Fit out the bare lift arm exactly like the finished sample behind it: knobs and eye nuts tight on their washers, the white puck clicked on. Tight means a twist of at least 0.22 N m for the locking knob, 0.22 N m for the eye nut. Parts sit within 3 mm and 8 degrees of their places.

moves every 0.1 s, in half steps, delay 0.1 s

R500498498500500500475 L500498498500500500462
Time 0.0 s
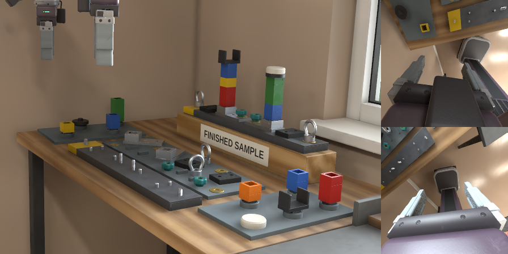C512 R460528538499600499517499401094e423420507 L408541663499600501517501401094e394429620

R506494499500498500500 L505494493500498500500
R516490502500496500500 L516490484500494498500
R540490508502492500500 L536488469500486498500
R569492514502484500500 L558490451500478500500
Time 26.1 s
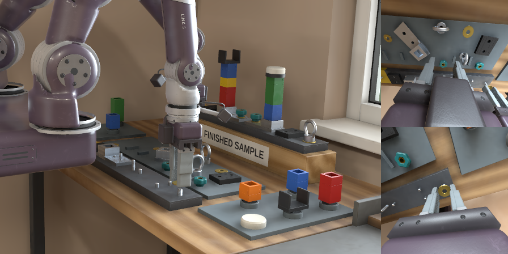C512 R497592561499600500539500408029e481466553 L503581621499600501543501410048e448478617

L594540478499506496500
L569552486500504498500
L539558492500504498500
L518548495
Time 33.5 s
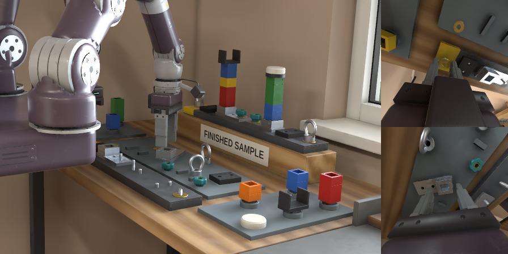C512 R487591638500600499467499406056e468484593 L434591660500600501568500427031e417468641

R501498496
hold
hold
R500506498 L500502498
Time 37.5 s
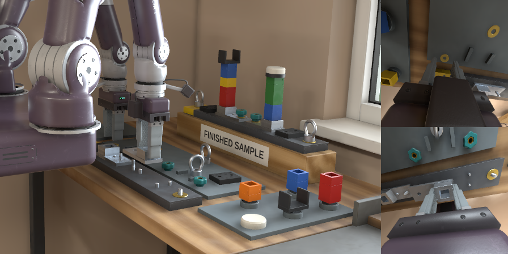C512 R479585590499600499553500415040e464464567 L451596671499600500555501416039e427476648

hold
hold
hold
L500498498
hold
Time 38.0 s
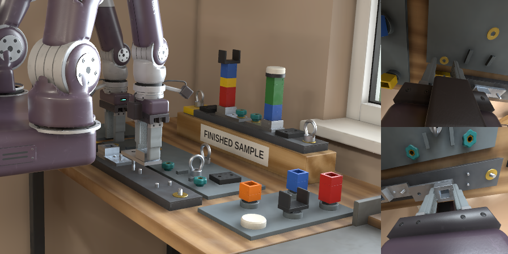C512 R479586589500600499555499416040e464464567 L452596671500600501554501416039e428477648

R498496500
hold
hold
hold
R500500498 L498504498500500500490
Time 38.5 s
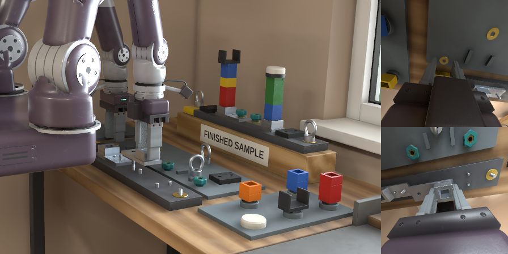C512 R478586590500600499555499416040e464464567 L452596671500600501554501416039e428477648

R499506496 L498512500
R498506498 L500512500
R498506498 L500508498
R498504498 L498506498
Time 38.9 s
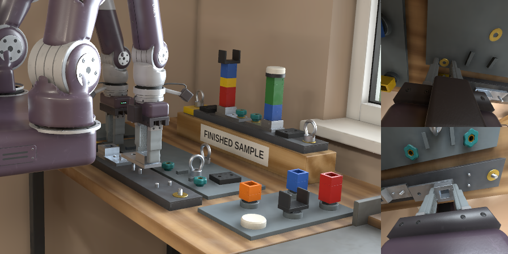C512 R478588589500600499555499416040e465465568 L452599671500600501554501416029e429479649

R498502498 L498504498
R498502498 L500502498
R500504498 L500502498500500500497
R500510498 L500500498500500500507
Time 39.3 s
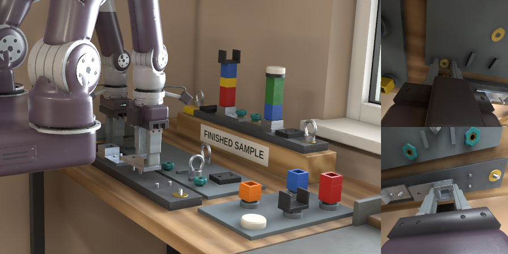C512 R478589589500600499555499416040e465466569 L452600671500600501554501416029e430480650

R500516498 L500498500500500500497
R498518498
R498518498 L498498498500498500493
R498510498
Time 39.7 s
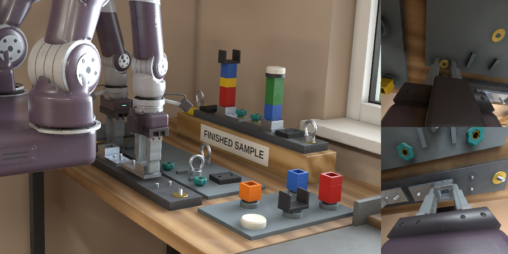C512 R478594589499600499555499416040e467469572 L452600671500600500555501416026e430480650

L500498498500500500488
R498498498
hold
L500498498502500500492
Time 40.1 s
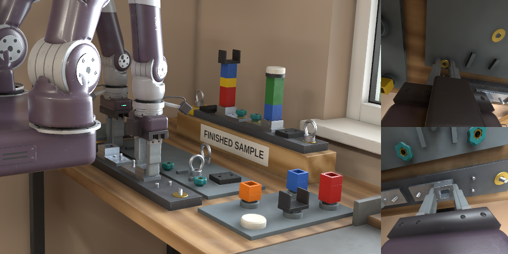C512 R478595589500600499555499416040e468470573 L452600671500600500555500416022e430480650

L500496498
L498486498500502500500
L498474498
L500468498
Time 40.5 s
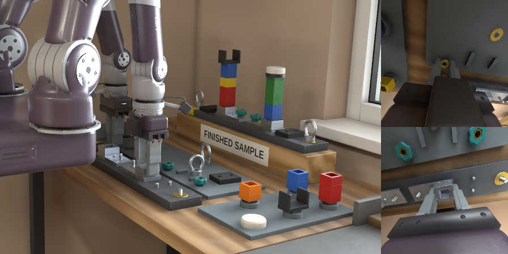C512 R478595589500600499555499416040e468470573 L452598671500600501554501416022e429479649

L500468498
L500478498
hold
hold
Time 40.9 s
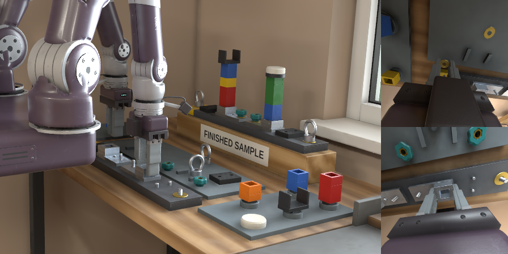C512 R478595589500600499555499416040e468470573 L452593671500600501554501416022e427475647

hold
R500500498500500500515 L501486492500502500500
R500500498500500500512 L503474479500506500500
L511472452500514500500
L519476424500522500500
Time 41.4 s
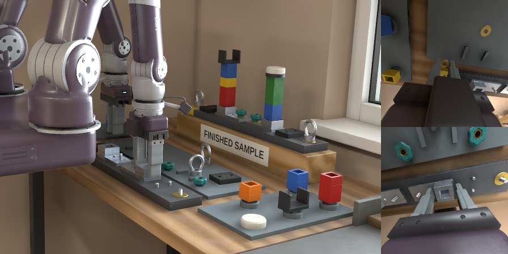C512 R478595589500600499555499416054e468470573 L452591669500600501552501415022e426473645

R500500498 L525484405498526500500
R500498498 L527492395498530500500
R500486498 L527496393498532498500
R504474497 L527498393498532498500
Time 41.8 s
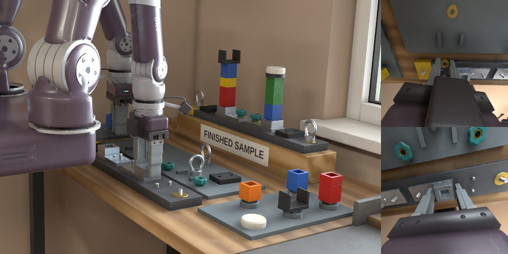C512 R478595589500600499555499416052e468470573 L458587650499600502535502406022e428469632

R521466495 L527498391498532498500
R549464491500502500512 L529500391496532501500
R577476489500506500500 L529502395496530501500
R598492492500506500500 L526502399496530501500
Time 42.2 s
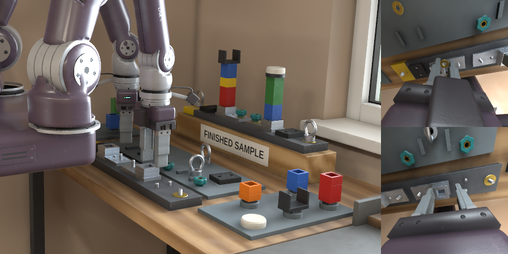C512 R484588588500600499554500416053e469466568 L464587626500600502511502401022e431468619

R608500505500506500500 L522502414496526499500
R606500519498508498500 L518502431498520498500
R598500532498506498500 L511504452498514500500
R587504540500506498500 L506506471498508500500
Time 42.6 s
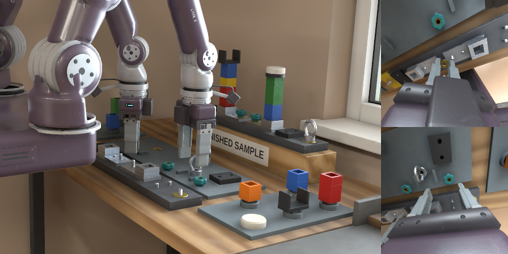C512 R506588589498600499550500413064e480470566 L470588607500600502492502400022e434470609

R566518537 L502504486
R542530528
R522528515501502496500
R507522505 L498498500
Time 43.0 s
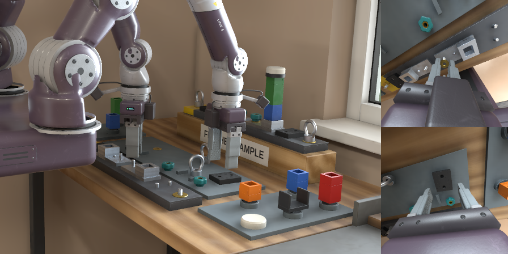C512 R522592597498600499548500412064e489479571 L471589603500600501488501401022e435471607

R500512502
R498502500500500500500
hold
hold
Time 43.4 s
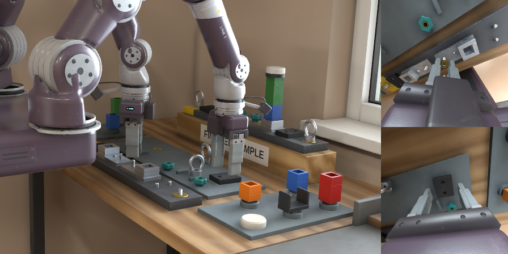C512 R523595597499600499547500412064e491481572 L470589604500600501488501401022e435471607

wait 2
R498498500
R496498503 L496498503
hold
R498498500
hold
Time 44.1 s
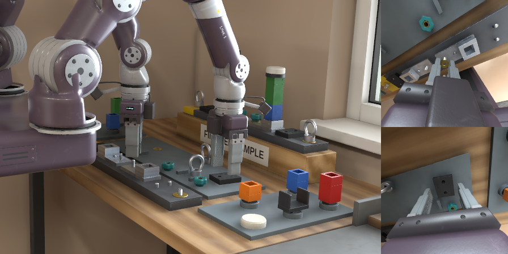C512 R522595598499600499547500412064e491481572 L470589604500600501488501401022e435471607

hold
R498506500 L498504498
R498512500 L498508498
R500520500 L500508500
R500526500 L498508500
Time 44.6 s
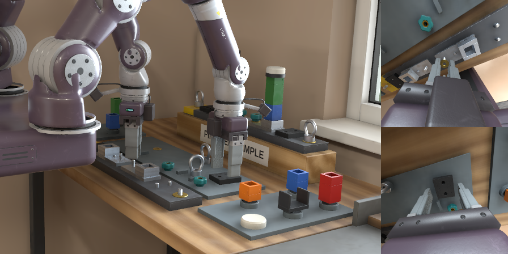C512 R522596598499600499547500412064e491482572 L470590604500600501488501401022e436471607

R498518500 L498508500
R496508499500500498460 L498506498
R498500498500500498460 L496504499
R498498500500500500460 L496506501
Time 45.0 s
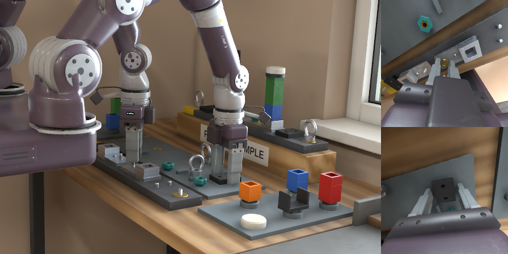C512 R522601598499600499547499412048e493485574 L470592604500600501488501401022e437473607

R500498500500500500490 L498514500
R500498500500500500490 L500518500
R498498500500500500490 L500512500
R498496500 L498506500
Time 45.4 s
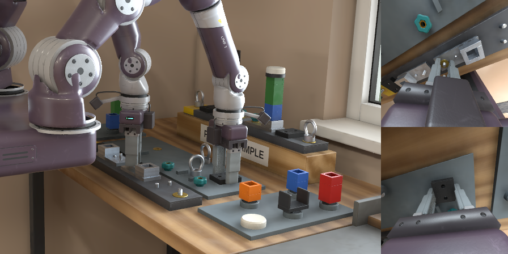C512 R523601598499600499547499412047e493485574 L470595604500600501488501401022e439475607

R498486500
R498474500
R498468498
R498466498
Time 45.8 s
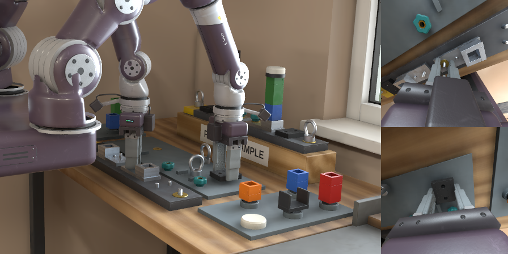C512 R523598598499600499547499412047e492483573 L470596604500600501488501401022e440475607

R498478500
hold
hold
hold
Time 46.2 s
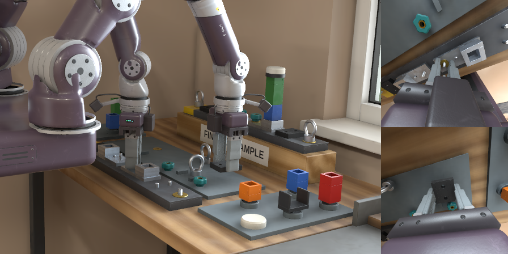C512 R523593598499600499547499412047e490480572 L470596604500600501488501401022e440475607

R489492494 L498498498500500500515
R478486485 L498498498500500500507
R458486474500498500500
R438490460500494500500
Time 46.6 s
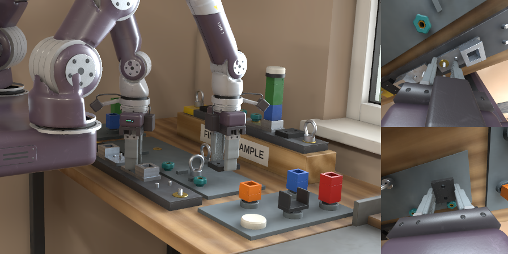C512 R521592596499600499547499412047e489478571 L470595604500600501488501401032e440475607

R424492450500494500500 L498498500500500500503
R415496446500494502500 L498496500
R415498446498494502500 L500484500500498498500
R422500449498494502500 L503470504500492498500
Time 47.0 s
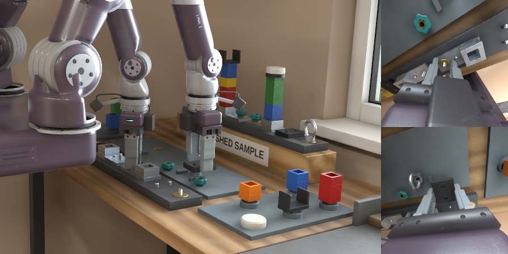C512 R505591586500600500551500414047e481471566 L470595604500600500488500401032e440475607

R433502457 L509458517500476500500
R447502467500496500500 L519454532500456500496
R464504477 L530462542500438500500
R478504485 L537474549500428500500
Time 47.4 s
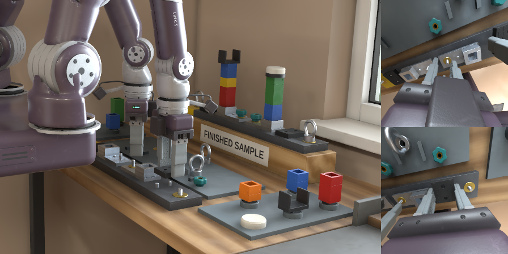C512 R490591577500600500554500416047e475467562 L473587607501600500507500400030e436470610

R489502494 L542484551500422502500
R496500499 L541490549502422502500
L543494544502422500500
L546498542502420498500
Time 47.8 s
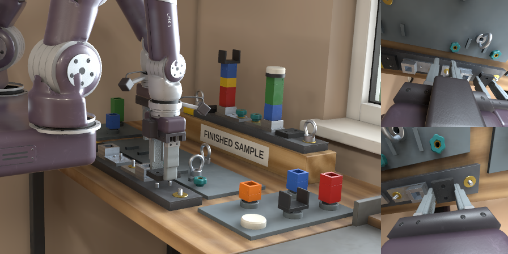C512 R488592575499600500554500416047e474467562 L482583619500600500561501421028e438471615

L550500537502420498500
L553498533502422498500
L555498528502422500500
L556500524500422500500
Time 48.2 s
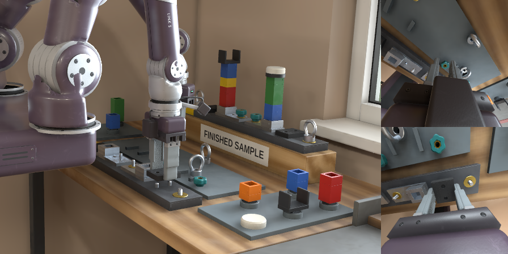C512 R488592575499600499554500416047e474467562 L493583627500600501596500471028e444476620

L557502520500424498500
L557502518502428498500
L548502513502438498500
L538502509502450498500
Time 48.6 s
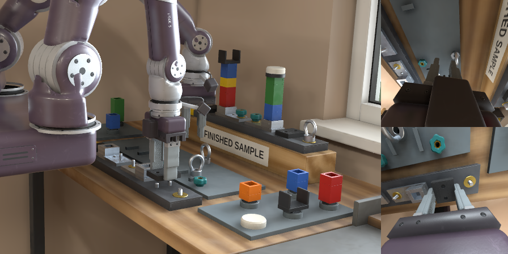C512 R488592575499600499554500416047e474467562 L506583632499600501596500529028e452484623

L525504506502466498500
L515504504500480498500
L506502501500490498500
hold
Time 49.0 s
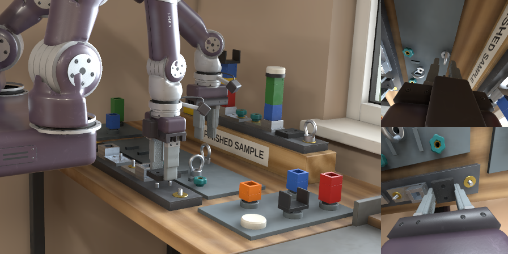C512 R488592575499600500554500416047e474467562 L513584634500600501583500555028e456488624

hold
R498502500 L498504498
R498508498500498500500 L500514500
R498508498 L500522500
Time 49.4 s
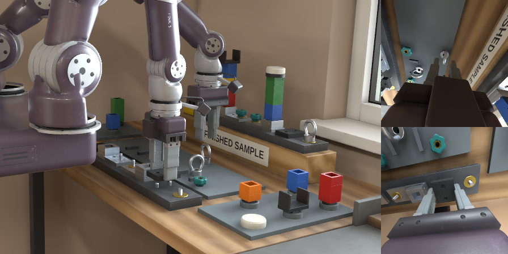C512 R488592575499600499554500416047e474468562 L513585634500600501583499556028e456489624

R498508500 L498530500
R498506500 L498532498
R498504500 L498528500
R498504500 L498520500
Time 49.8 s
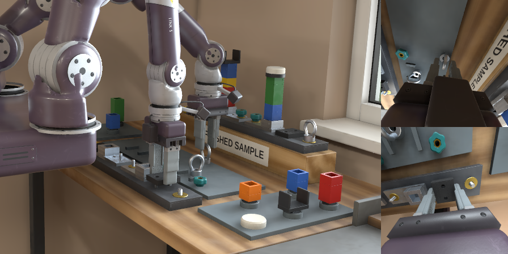C512 R488595575499600499555500416047e475469564 L513591634500600501583499556028e458492624

R498506500 L498508500500500500472
R498508500
R498508500 L498498500500498498500
R498506500
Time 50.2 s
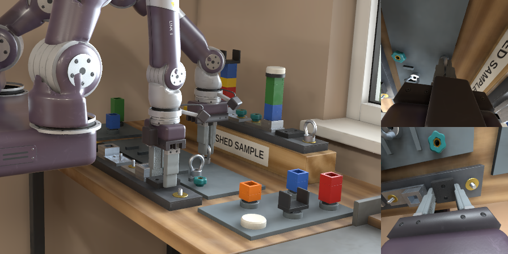C512 R488596575499600499555500416047e477471565 L513594634500600501583499556008e459494624

R498504498 L498498498500500500500
hold
L498496500
L498486500
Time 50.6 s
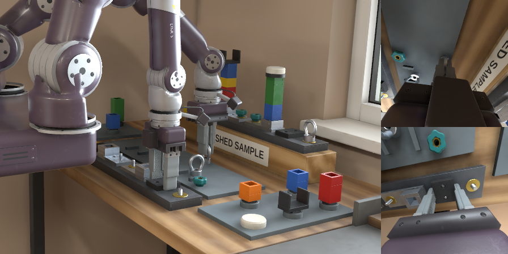C512 R488597575499600499555500416047e477471565 L513594634500600501583499556008e458494624

L498474500
L498466498
L498466498
L498478500
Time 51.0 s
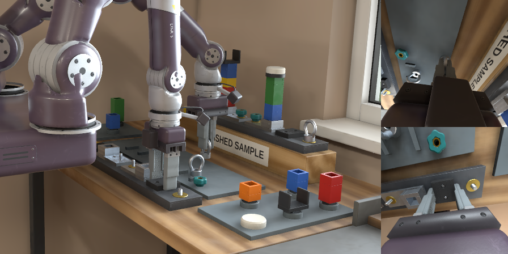C512 R488597575499600499555500416047e477471565 L513590634501600501583499556008e457491624

hold
hold
hold
R498500500500500500515 L488488502
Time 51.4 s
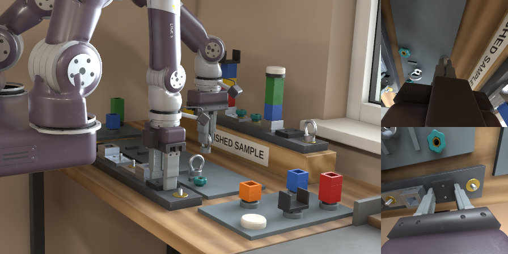C512 R488597575499600499555500416047e477471565 L513587634500600501583499556008e456490624

R498500500500500500506 L475480506500498500500
R498498500 L450480515500492500500
L423484525500490500500
L403490530500488500500
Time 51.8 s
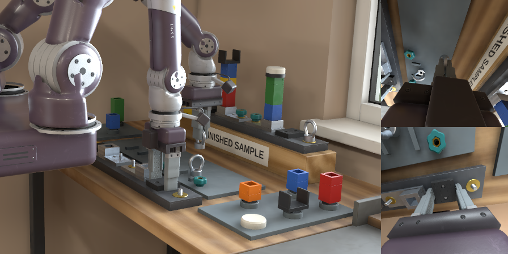C512 R488598575499600499555500416053e477472565 L507585636501600501581499559008e452485625

R498496500 L394494534500486502500
R500486500500494500500 L392496534500486502500
R502474502500486500500 L392498534500486502500
R511474506500460500500 L390498534500484502500
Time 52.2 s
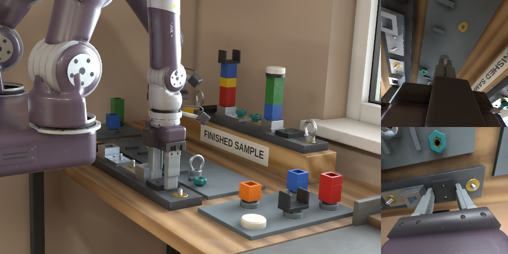C512 R488596575499600499556500417053e477471565 L485583643501600501575498566008e440474628

R522480513500434500494 L392498534500486502500
R529488516500418500500 L392498534501486504500
R531492518500410498500 L392500534501486504500
R531494518500406498500 L396500533500486502500
